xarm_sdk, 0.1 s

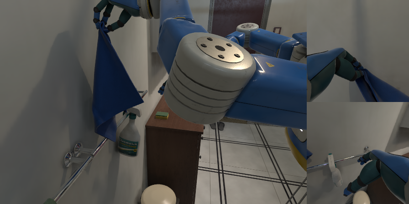R 595 -149 400, 40 48 -78, 79 -61 3, 95, tips 15 -8 124, 21 102 125, 4 101 125. L 714 111 697, 71 10 -70, -69 -9 -71, 2, tips 15 -37 124, 22 -53 126, 4 -55 124. Base. Camera 341 625 715, 35 -85 -39, -93 -38 -2
right.set_servo_cartesian([594.9, -148.8, 400.5, 178.0, -38.3, 53.3])
right.set_gripper_position(839)
right.move_thumb(15.2, -8.2, 124.3)
right.move_index(21.2, 101.7, 125.4)
right.move_middle(4.0, 101.3, 125.4)
left.set_servo_cartesian([714.0, 111.1, 697.3, -134.5, 0.2, -82.1])
left.set_gripper_position(16)
left.move_thumb(14.8, -37.1, 123.7)
left.move_index(21.8, -52.6, 126.3)
left.move_middle(4.2, -55.2, 123.7)
base.move(0.0, 0.0, 0.0)

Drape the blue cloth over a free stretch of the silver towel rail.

right.set_servo_cartesian([579.5, -165.3, 403.7, 178.5, -37.2, 62.0])
right.set_gripper_position(846)
right.move_thumb(15.2, -10.2, 123.3)
right.move_index(21.2, 103.7, 124.4)
right.move_middle(4.0, 104.3, 125.4)
left.set_servo_cartesian([752.9, 110.2, 682.2, -132.3, 0.1, -82.6])
left.set_gripper_position(0)
left.move_thumb(18.6, -65.1, 111.0)
left.move_index(18.4, -27.6, 113.7)
left.move_middle(4.6, -50.4, 120.7)
base.move(0.0, 0.1, 0.0)
